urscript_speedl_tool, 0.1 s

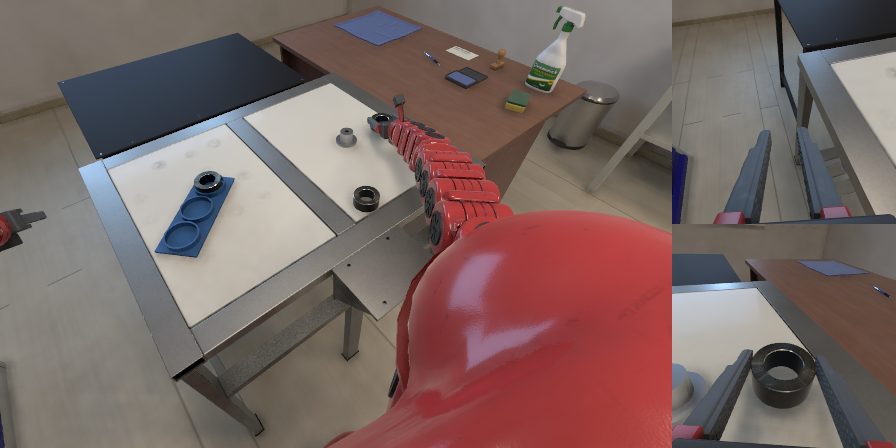R 141 567 876, -20 35 92, 98 0 21, 66. L -639 523 442, -35 62 70, 88 -3 47, 27. Camera 617, 0 77 63, 100 0 0

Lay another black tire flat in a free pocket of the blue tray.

speedl(in_tool([0.000, 0.003, -0.001, 0.00, 0.00, 0.00]), a=5) # right
rq_move(76) # right
speedl(in_tool([0.001, 0.005, 0.003, 0.00, 0.00, 0.00]), a=5) # left
rq_move(169) # left
